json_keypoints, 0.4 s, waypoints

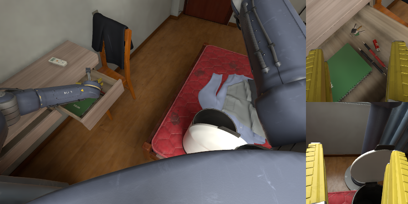R 183 -491 439, -60 76 -23, 79 62 -1, 110. L 783 231 145, 78 24 -58, 16 -97 -17, 110. Camera 88 -18 848, 53 -14 -84, -26 -97 0
{"right": {"points": [255.0, -582.2, 467.5, 131.6, -530.7, 439.8, 234.0, -450.4, 439.1]}, "left": {"points": [689.9, 202.7, 214.7, 793.9, 168.0, 133.4, 772.4, 294.2, 156.0]}}

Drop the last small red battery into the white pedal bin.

{"right": {"points": [254.9, -582.2, 467.6, 131.6, -530.7, 439.9, 234.0, -450.3, 439.1]}, "left": {"points": [726.4, 218.0, 149.1, 831.1, 183.1, 68.8, 809.8, 309.3, 91.5]}}
